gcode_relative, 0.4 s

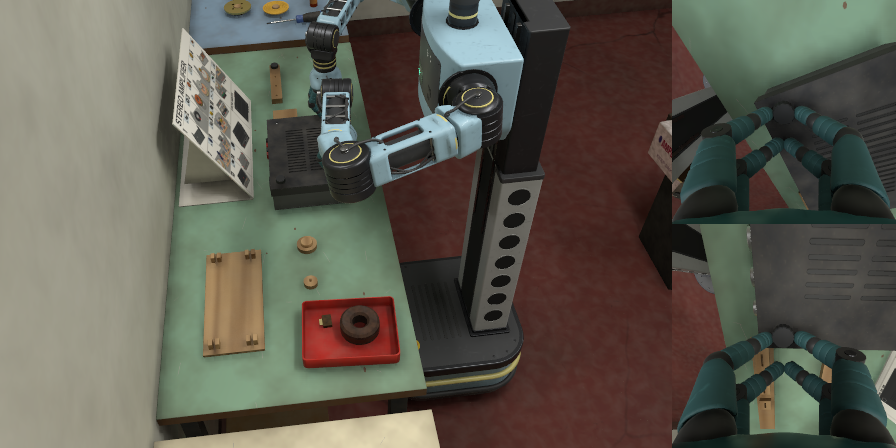R 334 -226 917, 0 0 -100, 100 3 0, 21, tips 18 -19 131, 19 18 131, -19 8 128, -19 -7 128. L 327 14 917, 0 0 -100, 93 -37 0, 21, tips 20 18 131, 19 -19 131, -19 -7 128, -19 7 128. Base. Camera 428 1248 2030, -5 -68 -73, -99 11 -4

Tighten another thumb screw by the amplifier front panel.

T1 G91 G1 X0.0 Y0.0 Z0.0 A0.0 B0.0 C0.0 S32.5
T1 M100 (thumb) 0.3 -4.8 0.0
T1 M100 (index) 0.0 5.1 0.1
T1 M100 (middle) 0.0 12.9 2.8
T1 M100 (ring) 0.0 -12.9 2.9
T2 G91 G1 X0.0 Y0.0 Z0.0 A0.0 B0.0 C0.0 S32.4
T2 M100 (thumb) -0.3 5.4 0.2
T2 M100 (index) 0.0 -4.2 0.1
T2 M100 (middle) 0.0 -13.9 3.3
T2 M100 (ring) 0.0 13.3 3.3
